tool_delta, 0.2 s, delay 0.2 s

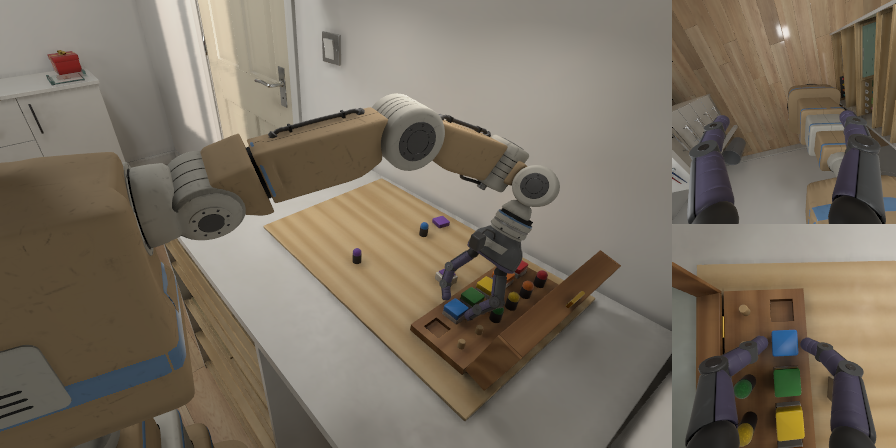R 215 523 491, -44 86 -25, -53 -2 85, 38, tips 0 -27 146, 0 28 147. L -862 327 613, 0 100 0, 92 0 40, 126, tips 0 75 146, 0 -74 147. Base. Camera 577, -1 58 82, 100 1 0

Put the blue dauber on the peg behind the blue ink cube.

R497535469515490472488t500504500i500493499 L500500500 B500500500
